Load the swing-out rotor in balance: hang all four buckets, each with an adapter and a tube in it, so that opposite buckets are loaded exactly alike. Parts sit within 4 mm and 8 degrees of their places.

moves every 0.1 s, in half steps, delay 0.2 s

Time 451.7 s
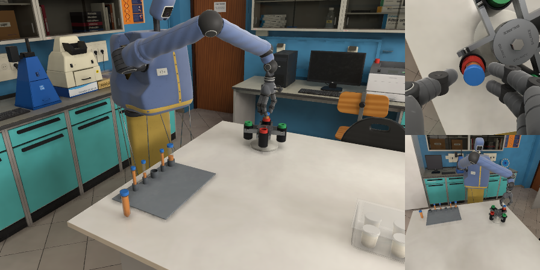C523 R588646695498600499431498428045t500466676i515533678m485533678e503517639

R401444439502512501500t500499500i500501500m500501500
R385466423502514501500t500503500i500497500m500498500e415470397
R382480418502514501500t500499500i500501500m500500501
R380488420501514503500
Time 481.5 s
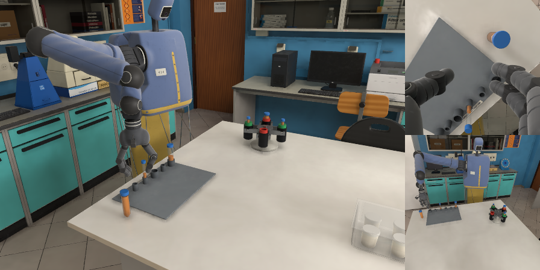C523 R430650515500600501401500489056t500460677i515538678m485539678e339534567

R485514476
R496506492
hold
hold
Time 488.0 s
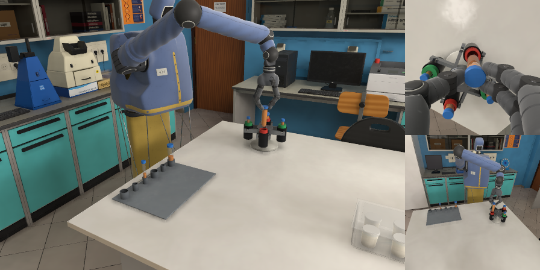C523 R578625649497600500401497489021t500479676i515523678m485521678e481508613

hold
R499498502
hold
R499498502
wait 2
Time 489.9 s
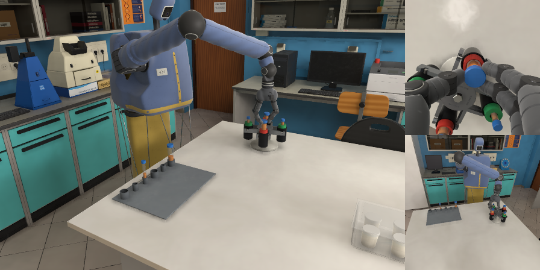C523 R578647649498600498401498489021t500479676i515523678m485521678e486522610

hold
hold
hold
R501498503t500518493i500483494m500486495
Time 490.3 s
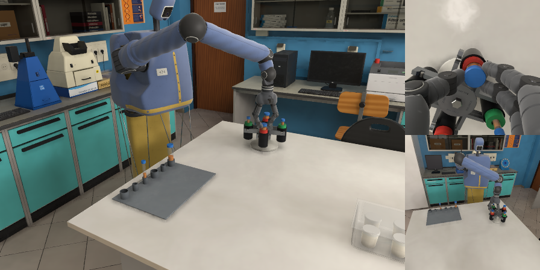C523 R578650649498600498401498489021t500479676i515523678m485521678e486523609

Rt500506498i500494498m500495498
Rt500499500i500501500m500501500
Rt500498500i500502500m500502500
Rt500497500i500503500m500503500
Rt500496500i500504500m500504500
Rt500488500i500510500m500511500
Rt500490500i500507500m500508500
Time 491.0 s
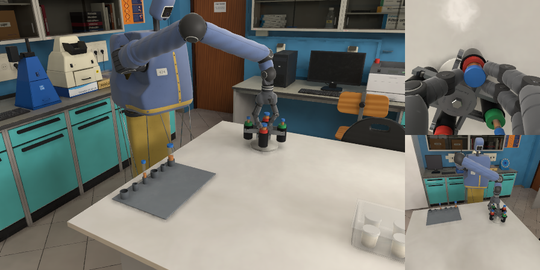C523 R578650649498600498401498489029t500475677i515527679m485525678e486523609

Rt500494500
Ri500500499
R501494503
R501482503
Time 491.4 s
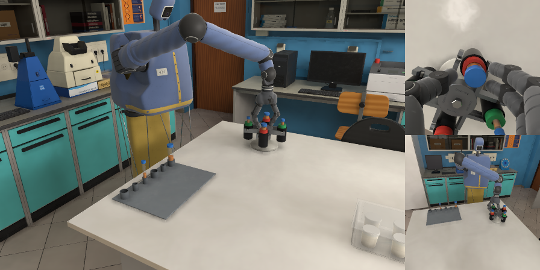C523 R578650649498600498401498489045t500466677i515533679m485533678e486523609

R498466499e495478504
R495442482e481464499
R493420459t500496500i500504500m500504500e468456490
R490412428501500498500t500488500i500513500m500512500e456456480
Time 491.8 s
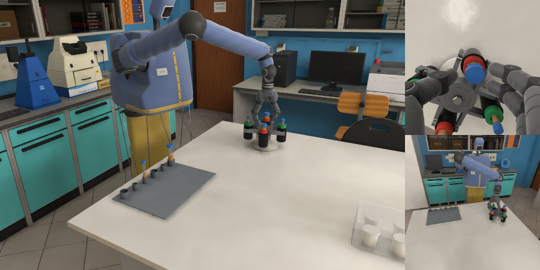C523 R578643647498600498401498489045t500466677i515533678m485533678e484518609

R487414405t500480500i500520500m500520500
R486426392503500499500t500476500i500524500m500524500
R486436392
R486458402
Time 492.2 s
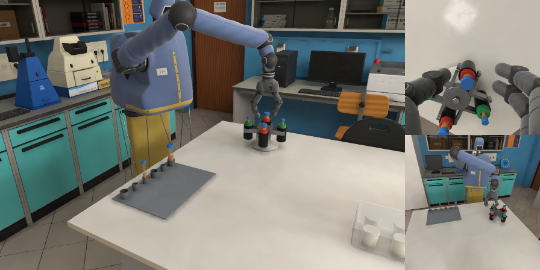C523 R575626629499600499401499489081t500447677i515551678m485551678e473509604

R490476418500500500500
R493498450
R497510476
R499512494
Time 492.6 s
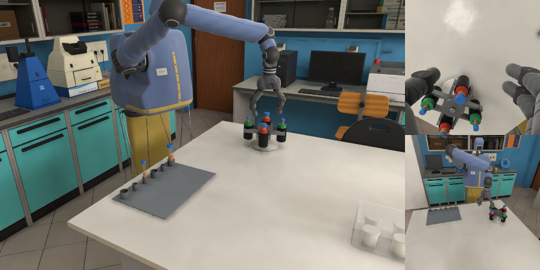C523 R573621611500600501401500489100t500438677i515560678m485560678e467507600

hold
hold
hold
hold
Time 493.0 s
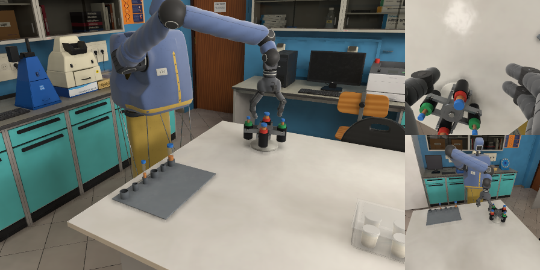C523 R573623610499600500401499489100t500438677i515560678m485560678e467508599

hold
hold
hold
hold
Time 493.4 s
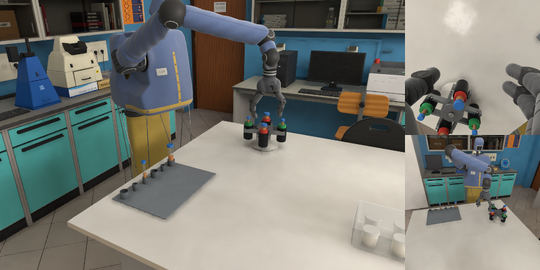C523 R573623610499600500401499489100t500438677i515560678m485560678e467508599

hold
hold
hold
hold
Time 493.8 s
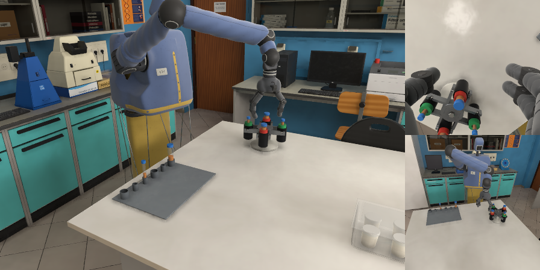C523 R573623610499600500401499489100t500438677i515560678m485560678e467508599

done
